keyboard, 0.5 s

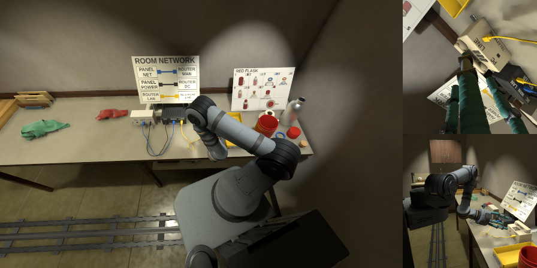R 61 740 581, -4 39 92, 2 92 -39, 64. Base. Camera 894, 0 84 55, 100 0 0

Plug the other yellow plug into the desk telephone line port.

esc
